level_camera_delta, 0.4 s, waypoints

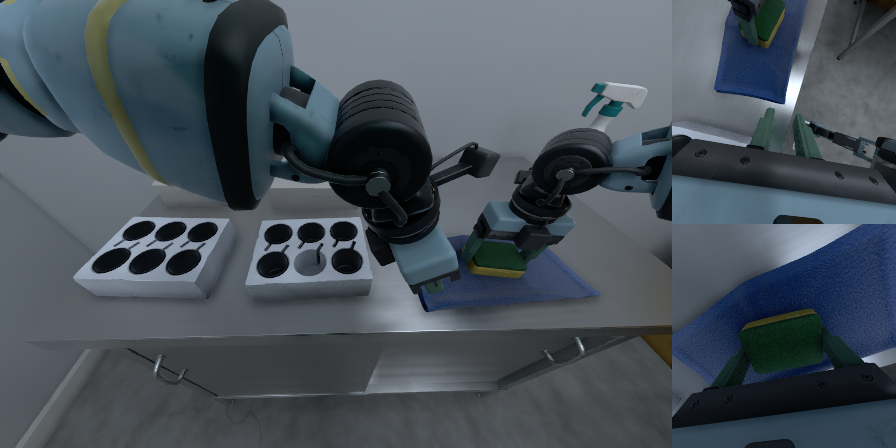R 312 353 273, 1 100 1, 99 -1 -13, 90. L 124 258 174, 46 89 7, 12 1 -99, 27. Camera 385, 0 69 72, 100 0 0

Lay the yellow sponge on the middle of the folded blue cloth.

R500480500500500500520 L500500500
